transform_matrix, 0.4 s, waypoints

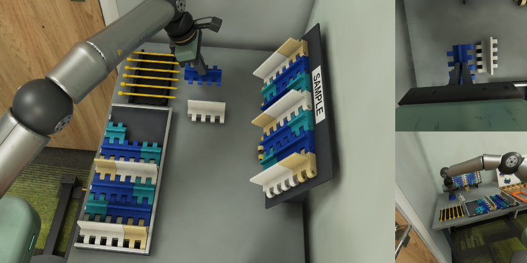R 510 573 908, 34 1 -94, 2 -100 -1, 5. Base. Camera 570 -123 1695, -5 53 -84, 99 10 0
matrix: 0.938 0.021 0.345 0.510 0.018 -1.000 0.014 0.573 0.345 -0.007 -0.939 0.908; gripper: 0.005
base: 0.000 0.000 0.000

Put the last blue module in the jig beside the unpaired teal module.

matrix: 0.940 0.012 0.342 0.419 0.012 -1.000 0.002 0.439 0.342 0.002 -0.940 0.919; gripper: 0.000
